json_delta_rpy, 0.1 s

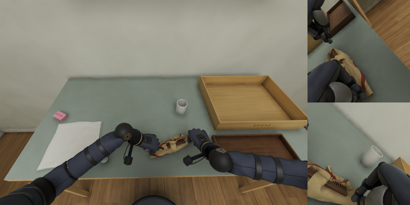R 412 -176 60, 23 4 -97, 95 19 23, 0, tips 8 49 121, 18 43 123, 7 45 63, -10 43 56, -22 42 51. L 374 11 14, 0 0 -100, -6 100 0, 0, tips 8 -50 123, 19 -42 122, 6 -47 64, -10 -43 56, -22 -42 51. Base. Head 0 49. Camera 128 0 674, 66 0 -75, 0 -100 0

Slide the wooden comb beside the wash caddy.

{"right": {"position": {"x": -0.7, "y": 2.2, "z": 2.0}, "rotation": {"roll": 0.2, "pitch": -0.8, "yaw": 0.6}}}
